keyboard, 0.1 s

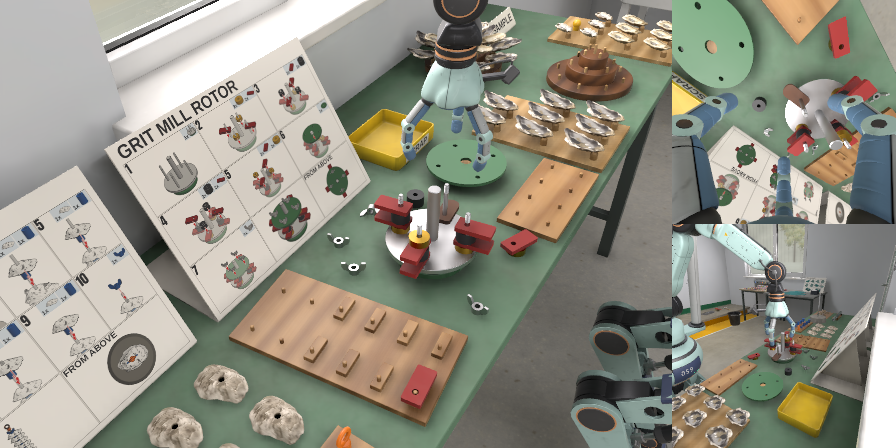R 150 545 825, -1 100 0, -35 0 -94, 110, tips 0 -65 146, 54 31 147, -53 31 146. Base. Camera 1441, -4 65 76, 100 6 0

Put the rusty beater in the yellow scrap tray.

> d2 f3 s2 e2 x18 thumb 0 3 0 index -3 -2 0 middle 4 -2 0
